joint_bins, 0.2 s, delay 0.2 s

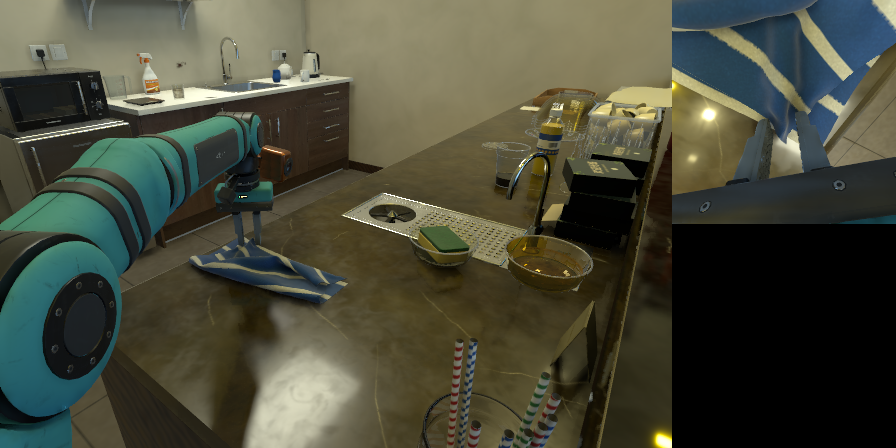R joints -34 26 69 0 85 -8, 777 475 20, 0 0 -100, -67 74 0, 24. Camera 286 -139 424, 71 55 -44, 61 -79 0

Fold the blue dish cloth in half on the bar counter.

128 128 126 128 130 128 56
